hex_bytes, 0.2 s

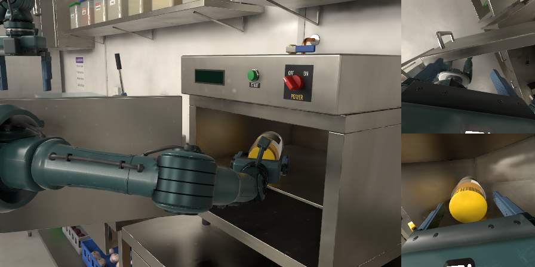R 169 256 947, 30 -7 95, 96 0 -30, 110. L -439 65 916, 0 100 0, 99 0 -17, 110. Camera 1405, 0 20 98, 100 -1 0

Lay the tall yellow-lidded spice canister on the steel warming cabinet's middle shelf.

8397F6641800800800006800800800800800800000
